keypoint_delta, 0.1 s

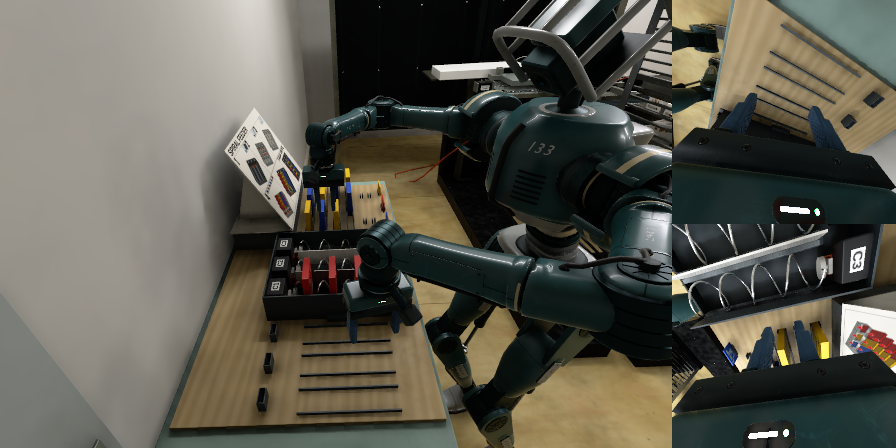R -53 507 869, 1 100 0, -100 1 -1, 29. L 46 529 440, -4 100 5, -96 -3 -26, 72. Base. Camera 678, -3 55 84, 100 5 0

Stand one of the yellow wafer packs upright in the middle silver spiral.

R473500547498500500498500500 L500500500504500502496500499 B500500500
